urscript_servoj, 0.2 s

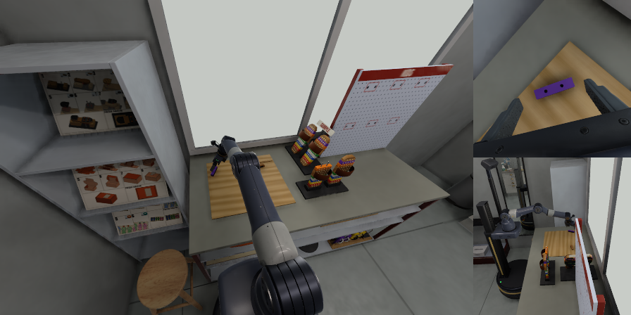R joints -3 87 19 25 63 -65, 779 125 88, 19 39 -90, 86 -51 -4, 98. Torso joints 592. Base. Head -12 43. Camera 24 137 843, 72 -15 -68, -20 -98 0
servoj([-0.0540, 1.5265, 0.3272, 0.4447, 1.1000, -1.1390])
rq_move(28)
set_torso([0.592])
set_base([0.000, 0.000, 0.0000])
set_head([-0.2048, 0.7493])

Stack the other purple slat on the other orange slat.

servoj([-0.0702, 1.5670, 0.3033, 0.4631, 1.0713, -1.2226])
